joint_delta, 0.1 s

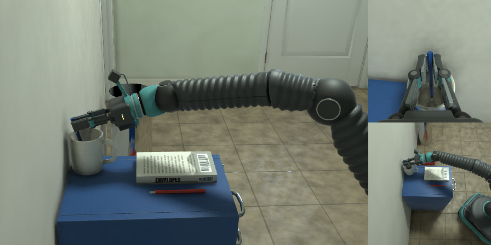R joints -19 33 71 85 32 87, 808 389 130, 59 76 -26, 79 -61 0, 11. Torso joints 80. Camera -9 985 610, 57 -70 -43, -77 -64 3

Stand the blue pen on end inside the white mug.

R499499504506499494496
